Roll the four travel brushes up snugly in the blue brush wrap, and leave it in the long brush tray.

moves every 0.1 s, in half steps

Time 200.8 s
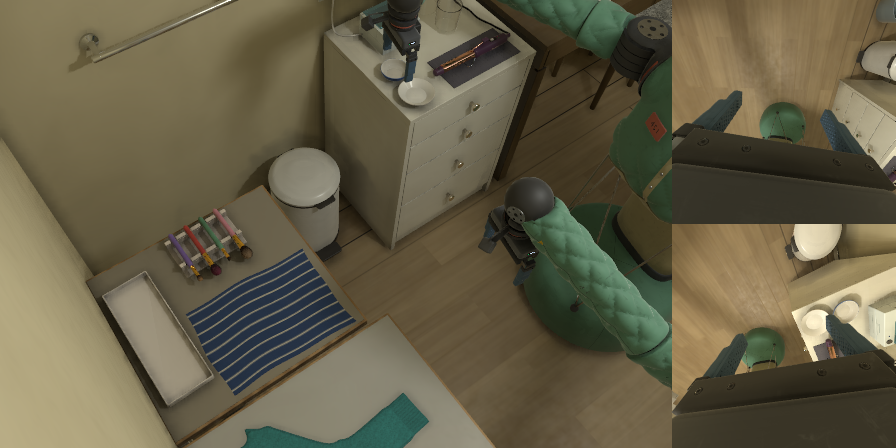C558 R543797552500600502464498593110e600796654 L591800414499600496460503592110e678800345

R503496499 L503498499
E490505
E466516
E432532
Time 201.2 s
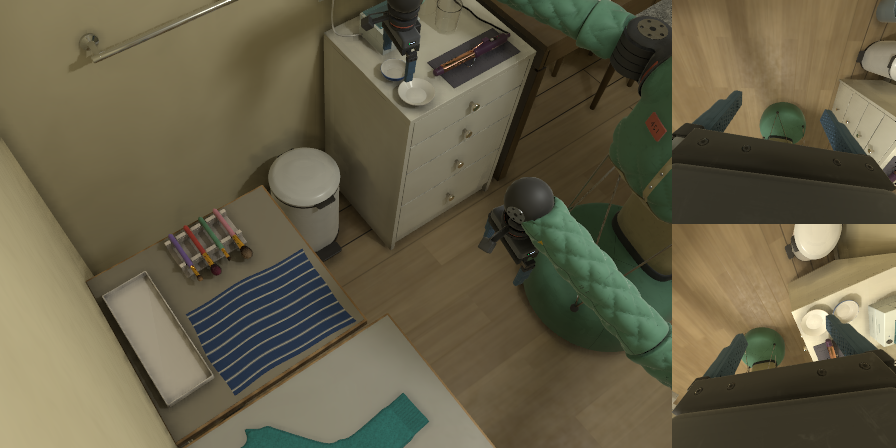C558 R543797552500600502464498593110e600796654 L591800414499600496460503592110e678800345

E401547
E383556
E381557
E396550
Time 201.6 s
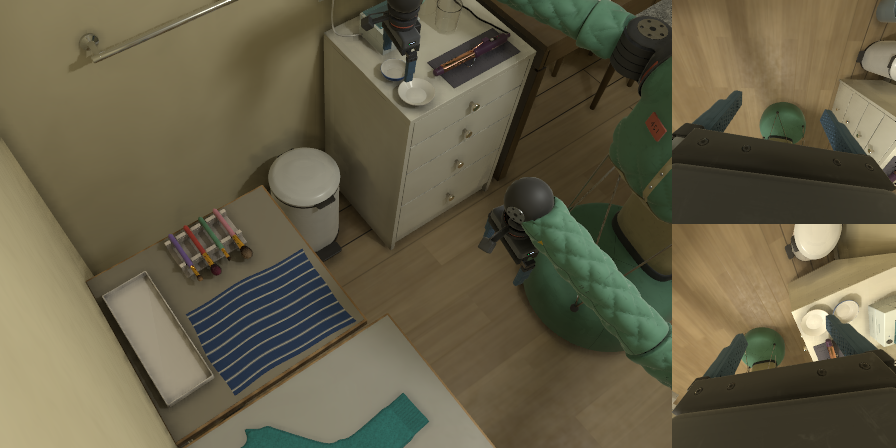C558 R543797552500600502464498593110e600796654 L591800414499600496460503592110e678800345

E428535
hold
hold
hold
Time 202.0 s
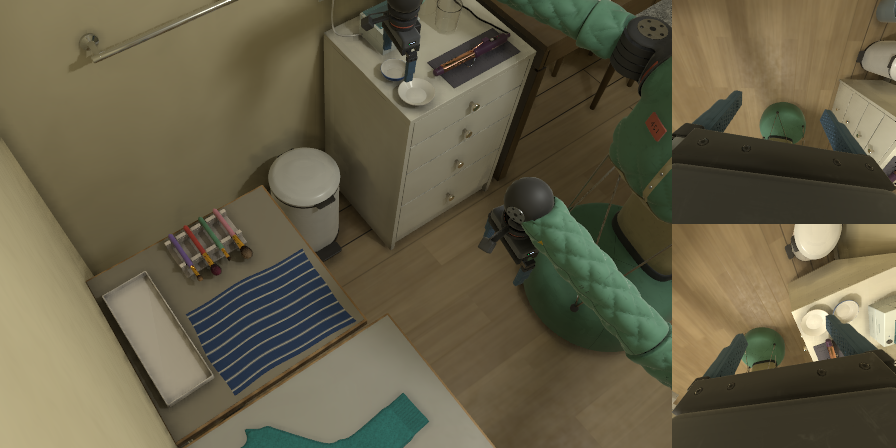C558 R543797552500600502464498593110e600796654 L591800414499600496460503592110e678800345

hold
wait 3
R504494497 L504494499
R504486497e492494491 L504486499e495494505
R504476499e495482493 L502476500e492482503
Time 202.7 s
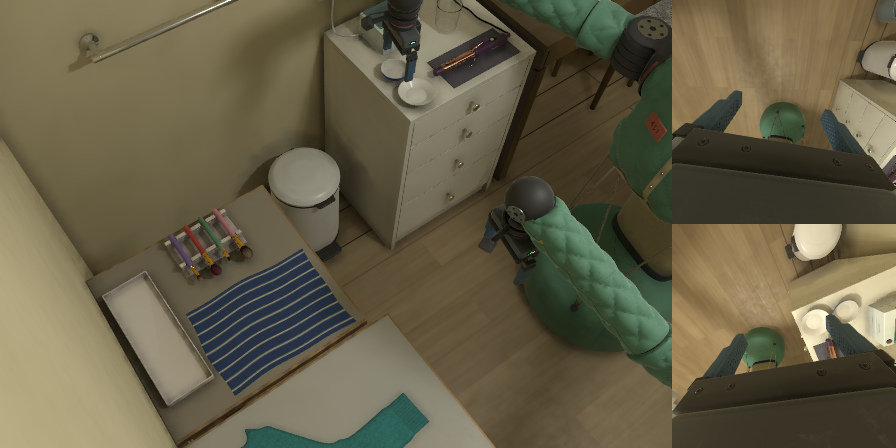C558 R543796552500600502464498593110e600795654 L591799414499600496460503592110e678799345

R504464499e495470493 L502466500e494474503
R502456500e492468489 L504458499e492470503
R502448498e490462488 L504448497e491462506
R504448499e492460489 L502448498e492460503
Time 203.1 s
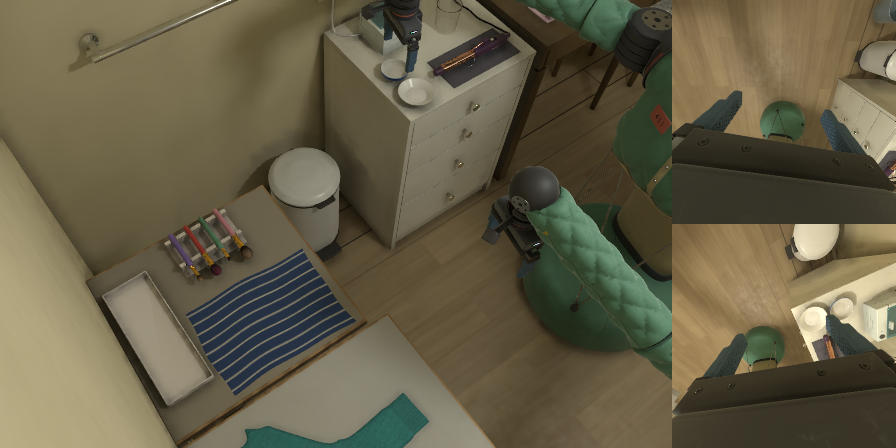C558 R543788552500600502464498593110e600788654 L591790413499600496460503592110e678792345

R504452499e492460491 L502452500e493460505
R502454500e492460491 L504454499e493462505
R502450498e492458489 L504452499e492460503
R504450497e492458491 L504452499e493460505
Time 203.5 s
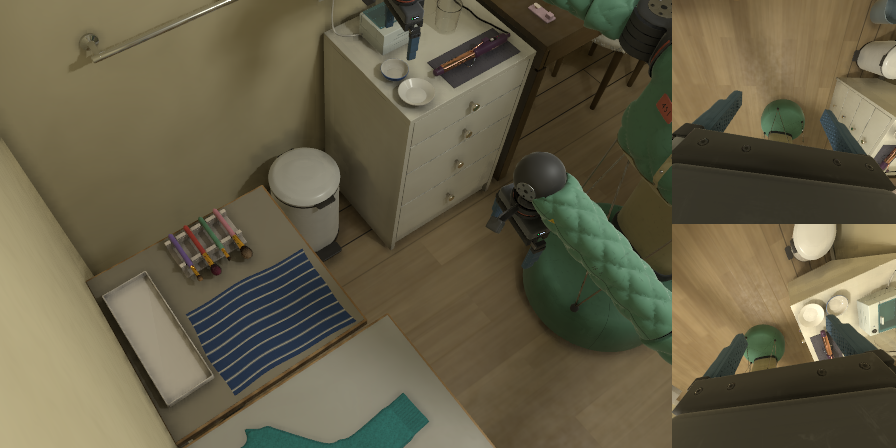C558 R542778552500600502464498593110e600778654 L591780414499600496460503592110e678782345

R504452499e492458491 L504454499e493460505
R504452499e492458491 L502452500e493460505
R504452499e492458491 L502452500e493460505
R504452499e492458491 L504454499e494460503
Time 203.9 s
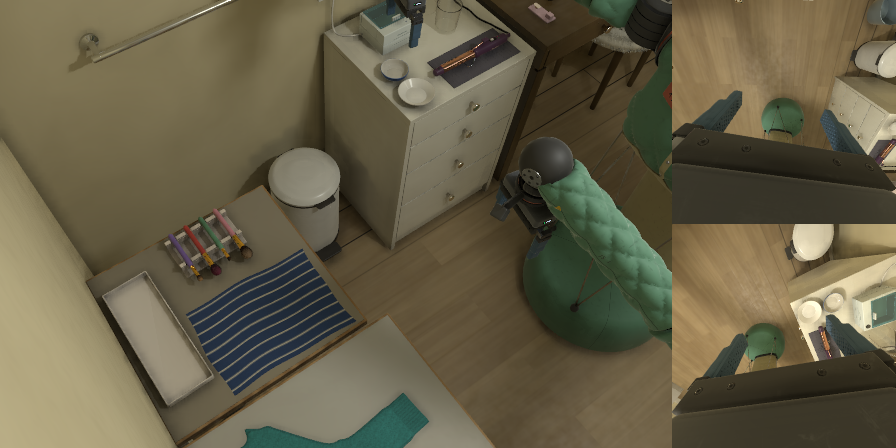C558 R543768552500600502464498593110e600768654 L591770414499600496460503592110e678772345

R502450500e492458489 L504452497e494458503
R502454498e492460489 L504454497e492464503
R504454497e492460489 L504454499e492464503
R504452497e492460489 L502454500e492460503
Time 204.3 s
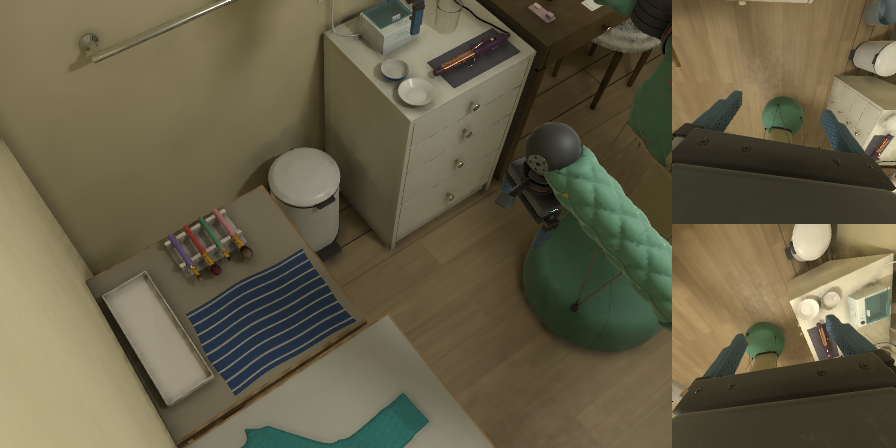C558 R543758552500600502464498593110e600758654 L591760413499600496460503592110e678762345

R504452499e492462489 L502454500e492462503
R504454499e492462491 L504456499e493464505
R504454499e492460491 L504454499e493462505
R504456499e492460491 L504456497e493462505
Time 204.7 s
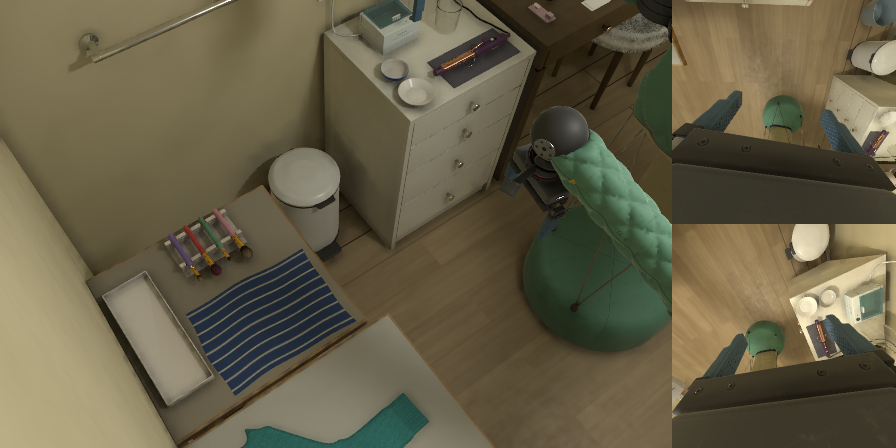C558 R543750552500600502464498593110e600749654 L591752414499600496460503592110e678753345

R504460497e492460491 L504460497e494464503
R504468497e495466493 L504470499e494470503
R502478500e492482491 L504482499e495484505
R502488500 L502490500
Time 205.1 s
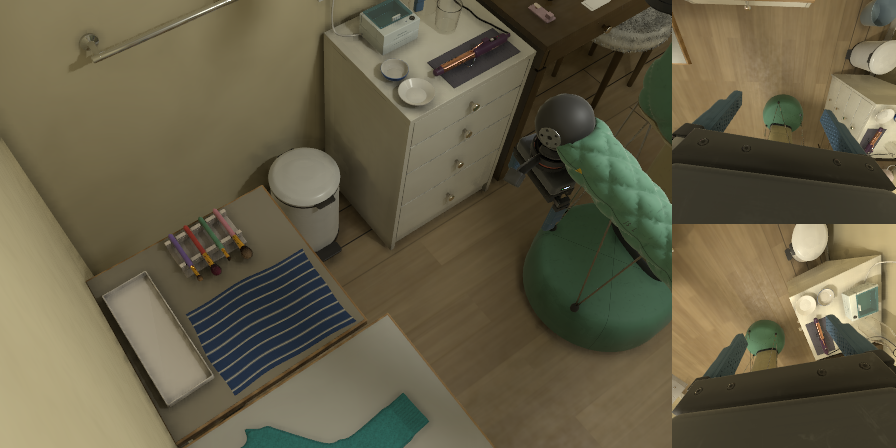C558 R543742552500600502464498593110e600741654 L592745413499600496460503592110e678746345

hold
hold
hold
hold
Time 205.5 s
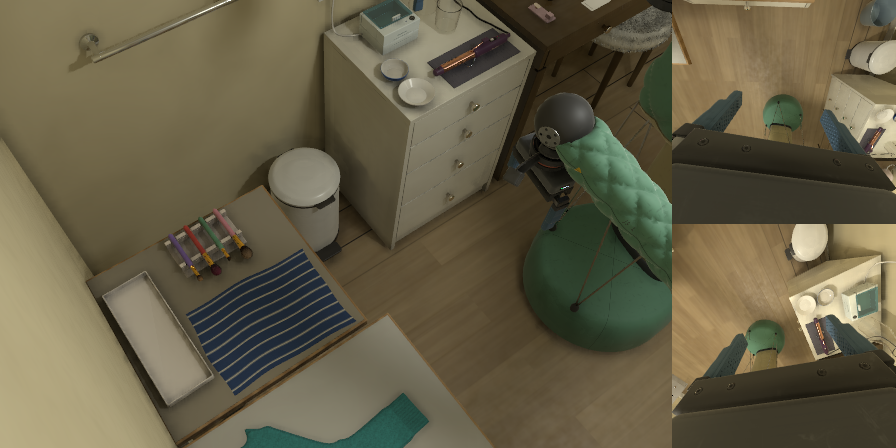C558 R542743552500600502464498593110e600741654 L591745414499600496460503592110e678745345

R509500494500506500500e495498493
R512506488500512500494e495494493
R516510485500516500500e497486494
R517512483500518500494e500478498
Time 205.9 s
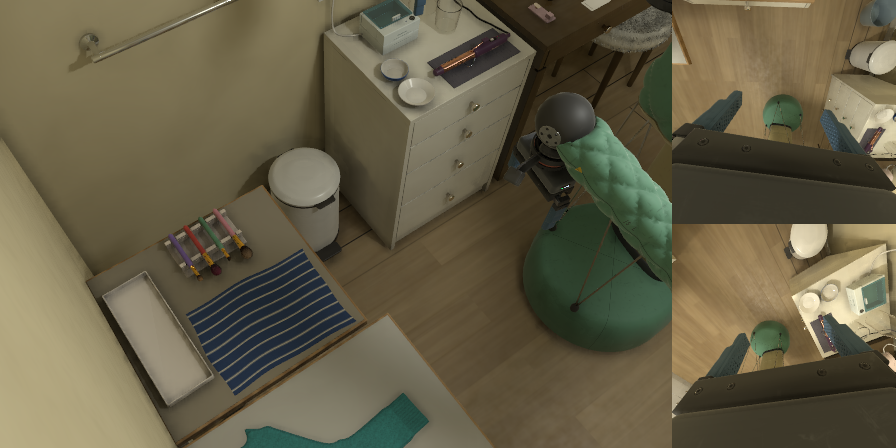C558 R544745550500600502473498596100e601739655 L591745414499600496460503592110e678746345

R519516483500520500500e499478496
R517516481500522502495e499480496
R519520481500524502500e495492493
R521520478500526500496
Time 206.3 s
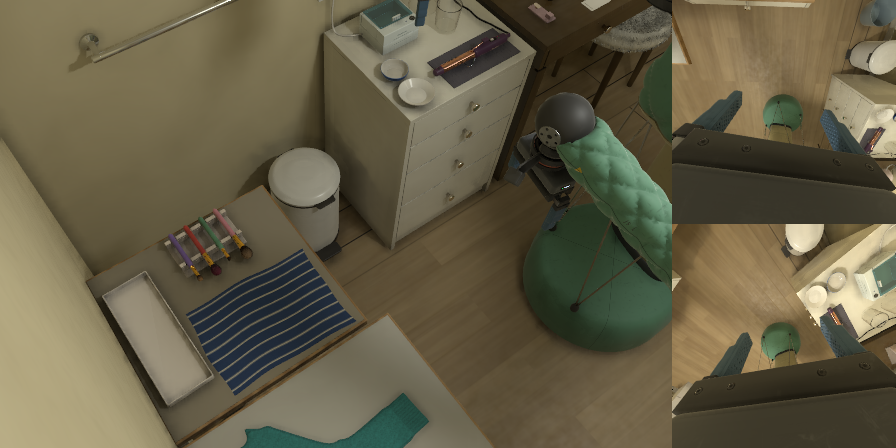C558 R547749547500600502487498599095e602735656 L591745414499600496460503592110e678746345

R524524476500528500500
R524524476500528500494
R526524473500530500500
R526526475498530500495
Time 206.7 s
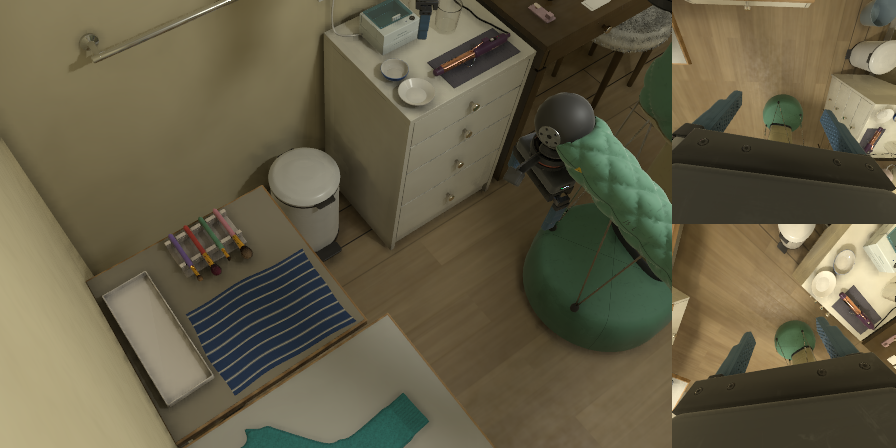C558 R552756541500600502512498599080e601736655 L591745414499600496460503592110e678745345

R528526473498532500500
R526526473500532500494
R526526471500532500500
R524526472500532500495e487504484
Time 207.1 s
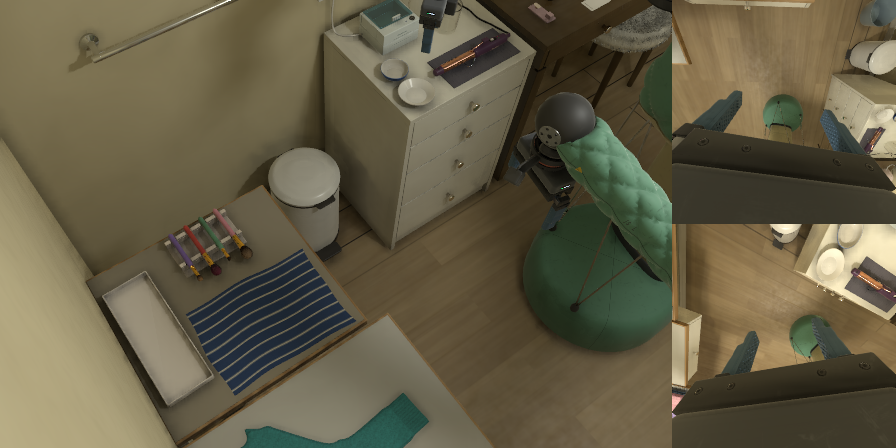C558 R556762536501600502535498593069e600738653 L591745414499600496460503592110e678745345

R526528471500532500500
R528526471500532500494
R528526473500534500500
R526526475500532500495
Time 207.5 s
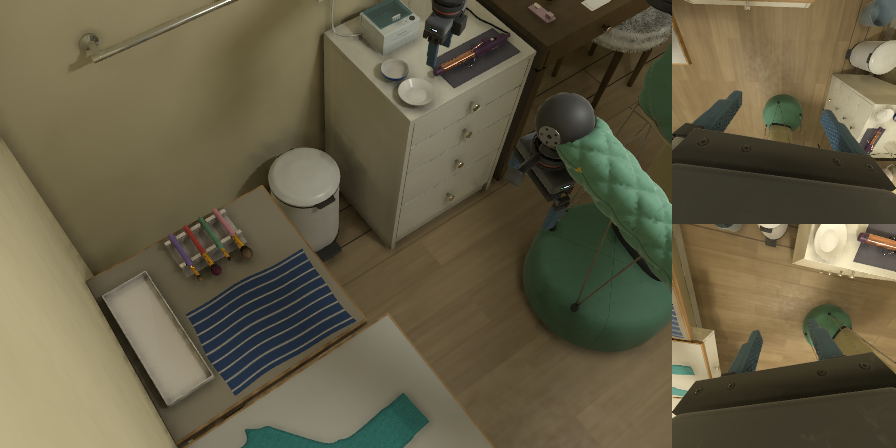C558 R561769531501600502558498582058e598739651 L591745414499600496460503592110e678746345

R524526474500530500500
R524526474500530500495
R522524474500530500500
R522524474500528500496
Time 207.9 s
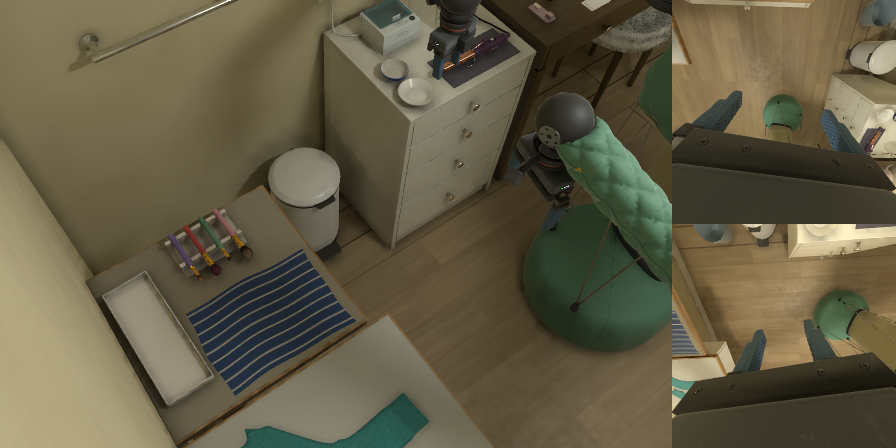C558 R565775526502600502575498566049e596741648 L591745414499600496460503592110e678746345

R522522476498526500500
R523520478498526500496
R521518480500524500500e486504480
R521518478500524500497
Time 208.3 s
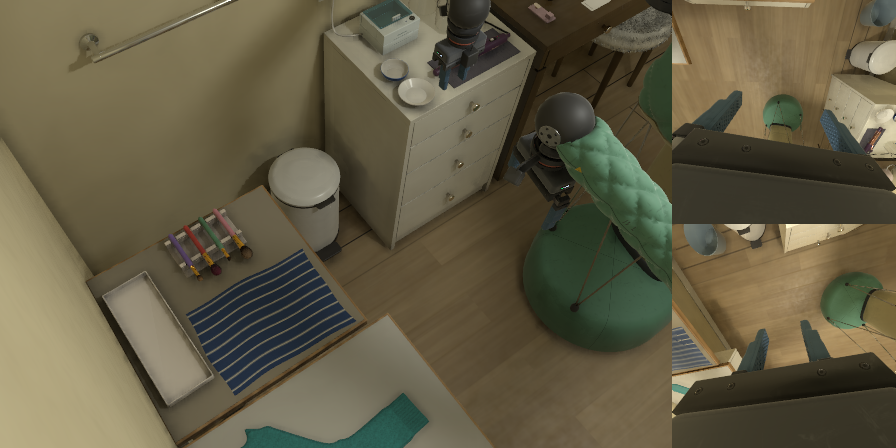C558 R569781522502600501586498551042e594742645 L591745414499600496460503592110e678746345

R519516481500522500500
R517518483500520500497
R513512484500516500500
R514508486500512500500
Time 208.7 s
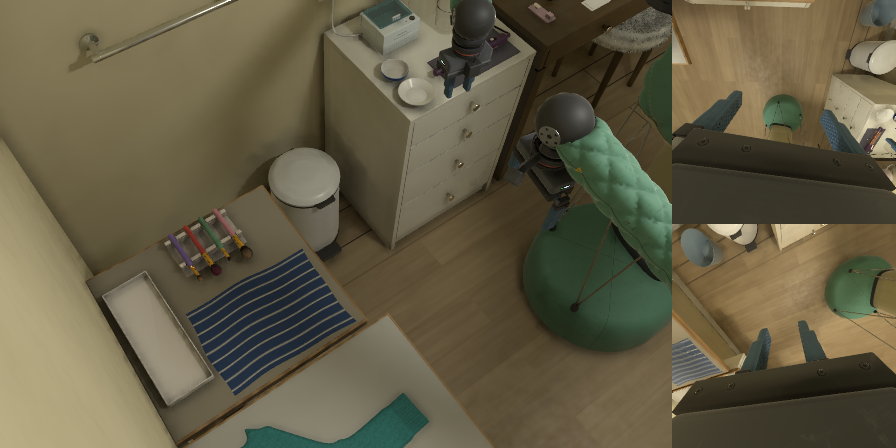C558 R572784519502600501592498539039e592743643 L591745414499600496460503592110e678746345

R511504490500508500500
hold
hold
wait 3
R504494499
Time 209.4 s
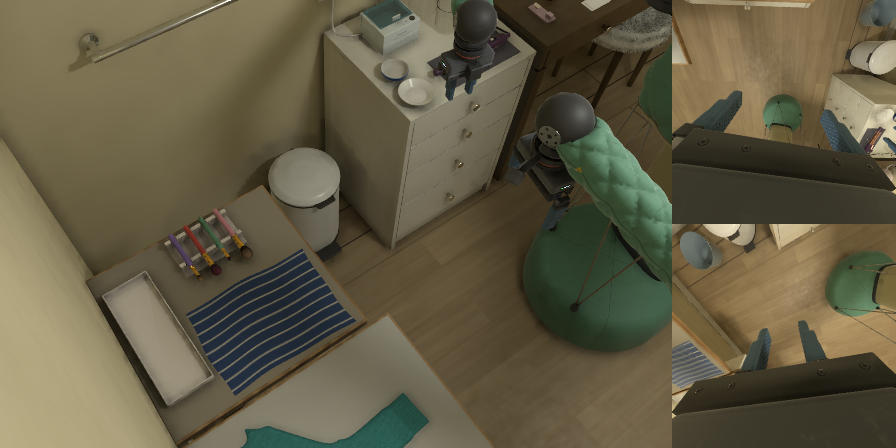C558 R573785518502600501593498536039e591743642 L591745414499600496460503592110e678746345

R506492499
hold
R504496497
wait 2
B501500500
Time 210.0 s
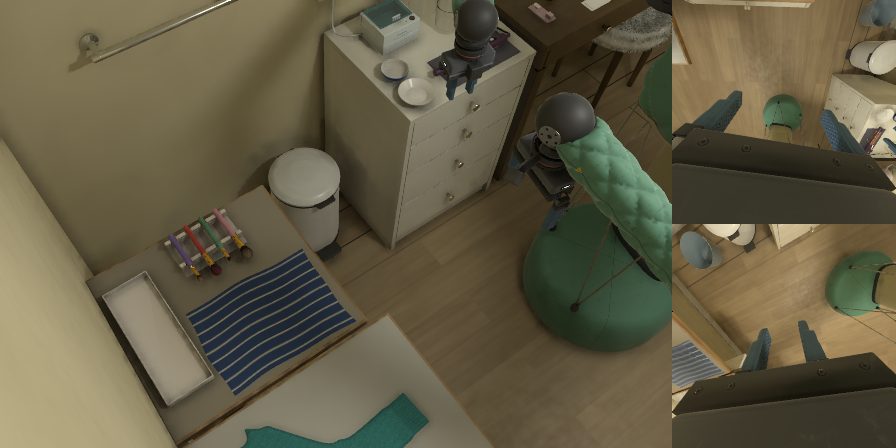C558 R573785518502600501593498536039e591743642 L591745414499600496460503592110e678746345

B502500500
B504500501
B506500502
B508500502
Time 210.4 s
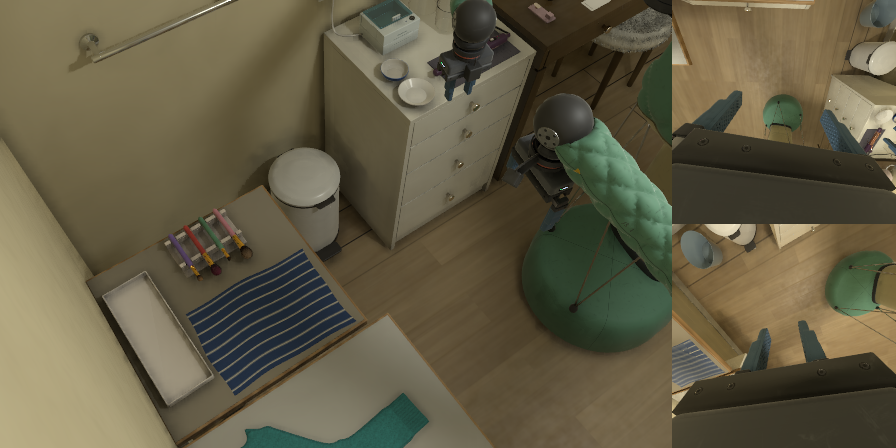C558 R572785517502600501593498536039e589743641 L590745413499600496460503591110e677746344

B510499502
B512499502
B514500502
B515500503
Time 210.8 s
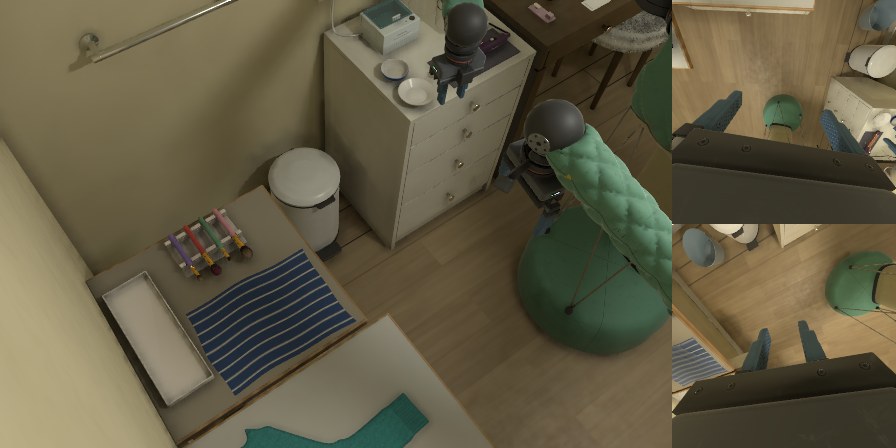C558 R567785514502600501593498537039e584743638 L586745410499600496459503591110e673746342

B517499503
B519499503
B520499504
R502498500 B522499505
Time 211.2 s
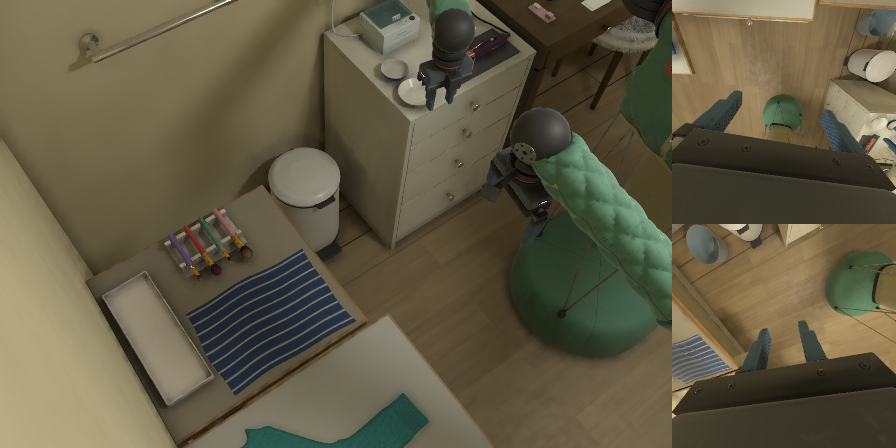C558 R559785509502600501593498538039e575743634 L580745406499600496458503591110e667746339

B523499505
B524499504
B526499505
B527499505
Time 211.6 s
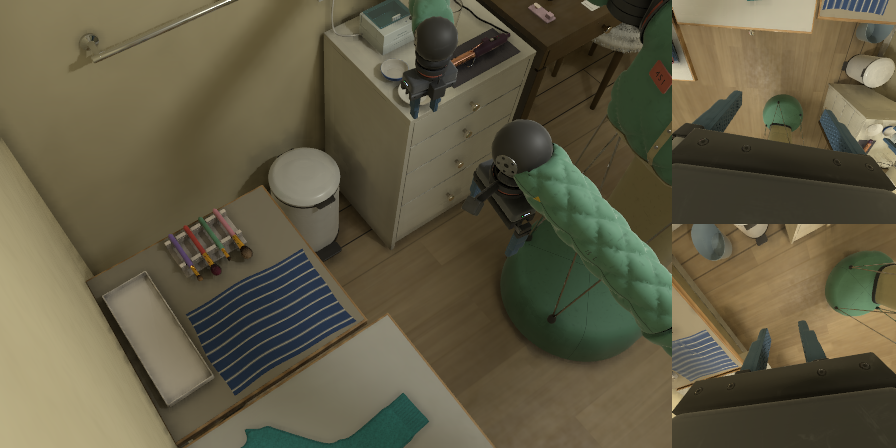C558 R550785503502600501592498539039e563743627 L571745400499600496457503590110e660746334

B528499505
B530499506
B530499506
B531499506
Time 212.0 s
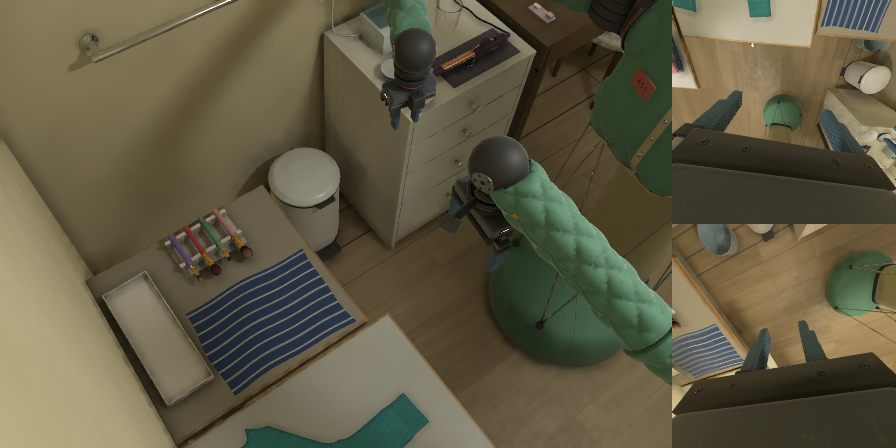C558 R538785496502600501591498541039e550743620 L561745392499600496455503589110e651746328

B531499506
B531499506
B533499506
B533499506
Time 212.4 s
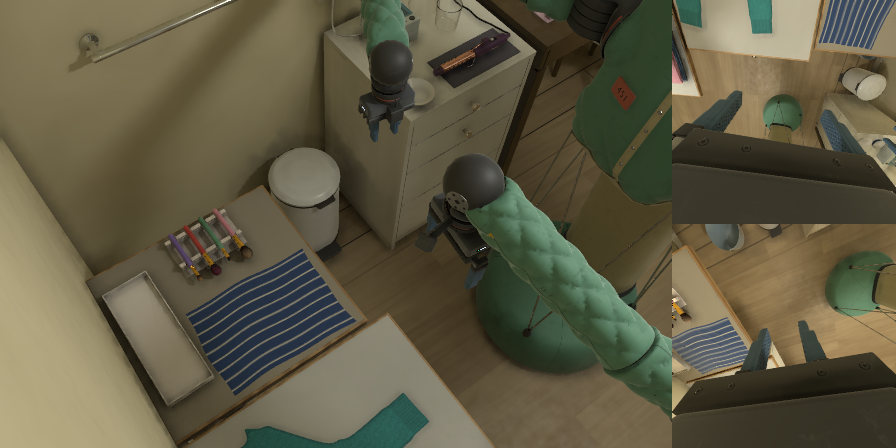C558 R526785487502600501591498542039e535743612 L551745384499600496454503589110e642746322

B534499507
B534499507
B534499506
B533499506
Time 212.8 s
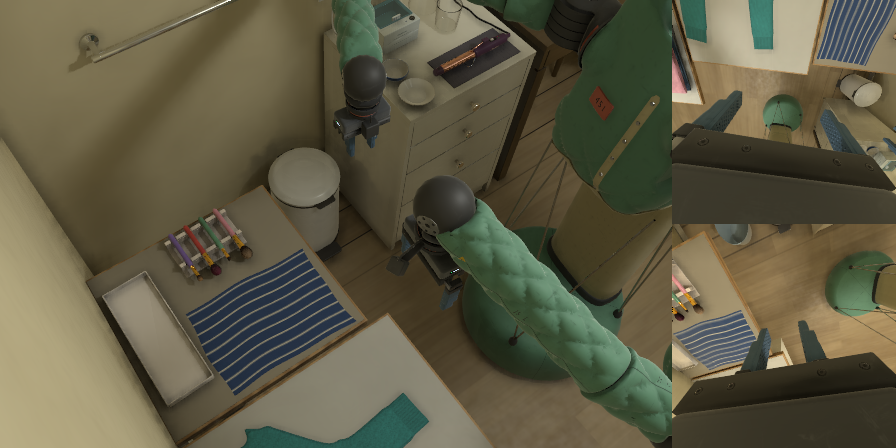C558 R514785479502600501590497544039e520743602 L541745376499600496452503588110e632746315

B534499507
B533499506
B533499506
B533499507
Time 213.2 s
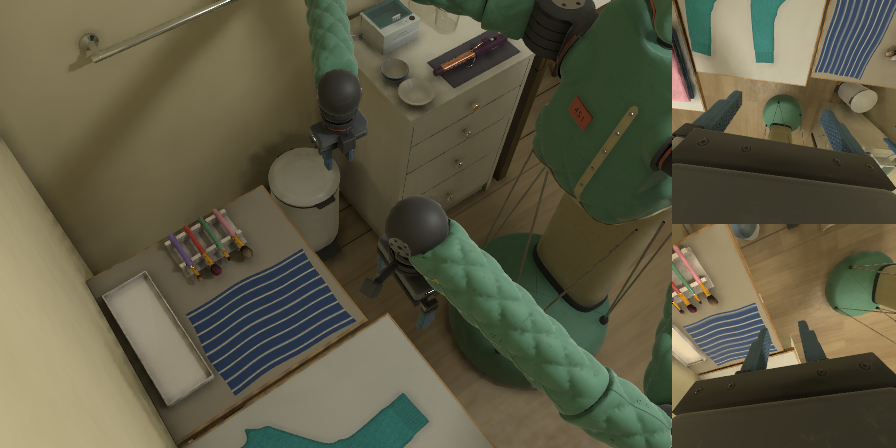C558 R500785468502600501589498546039e504743593 L529745366499600496450503587110e622746308

B531499506
B531499506
B531499506
B529499505
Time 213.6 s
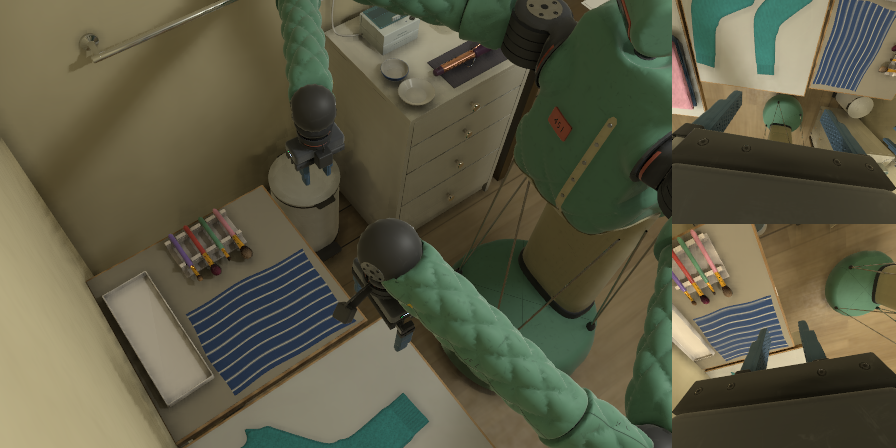C558 R488785459502600501588498548039e490743584 L519745357499600496449503586110e614746301

B528499505
B528499506
B527499505
B525499505
